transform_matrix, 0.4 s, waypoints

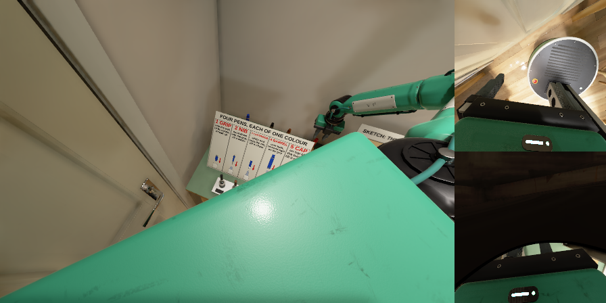R 377 -656 926, 0 0 -100, -74 -67 0, 30. L 130 289 706, 0 0 -100, 0 -100 0, 110. Base. Head -26 60. Camera 111 -31 1675, 45 -22 -87, -43 -90 0
right matrix: 0.671 -0.741 0.003 0.377 -0.741 -0.671 0.000 -0.656 0.002 -0.002 -1.000 0.926; gripper: 0.030
left matrix: 1.000 0.000 0.002 0.130 0.000 -1.000 0.000 0.289 0.002 0.000 -1.000 0.706; gripper: 0.110
base: 0.000 0.000 0.000
head: -0.450 1.050

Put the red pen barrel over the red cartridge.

right matrix: 0.671 -0.741 0.003 0.379 -0.741 -0.671 0.000 -0.655 0.002 -0.002 -1.000 0.866
